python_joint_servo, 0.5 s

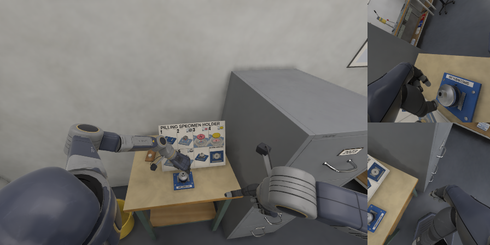R joints 29 95 -91 121 74 -86 156, 377 -30 320, 0 56 -83, 55 -70 -47, 96, tips 15 -12 123, 21 106 124, 4 106 125, -13 107 122, -28 104 102. L joints 59 76 -124 72 -40 40 65, 485 250 100, 26 -3 -96, 1 100 -3, 19, tips 15 -23 125, 15 -71 126, 7 -43 74, -10 -40 66, -21 -39 60. Torso joints 736. Base. Camera 110 42 790, 69 38 -62, 48 -88 0
right.servo_j([0.502, 1.651, -1.594, 2.118, 1.292, -1.501, 2.729])
right.gripper.move(0.096)
right.move_thumb(0.015, -0.012, 0.123)
right.move_index(0.021, 0.106, 0.124)
right.move_middle(0.004, 0.106, 0.125)
right.move_ring(-0.013, 0.107, 0.122)
right.move_little(-0.028, 0.104, 0.102)
left.servo_j([1.023, 1.329, -2.158, 1.263, -0.698, 0.694, 1.133])
left.gripper.move(0.019)
left.move_thumb(0.015, -0.023, 0.125)
left.move_index(0.015, -0.071, 0.126)
left.move_middle(0.007, -0.043, 0.074)
left.move_ring(-0.010, -0.040, 0.066)
left.move_little(-0.021, -0.039, 0.060)
torso.move(0.736)
base.move(0.000, 0.000, 0.000)

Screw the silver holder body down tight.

left.servo_j([1.198, 1.228, -2.074, 1.441, -0.654, 0.513, 1.065])
left.move_thumb(0.014, -0.023, 0.124)
left.move_little(-0.022, -0.039, 0.059)
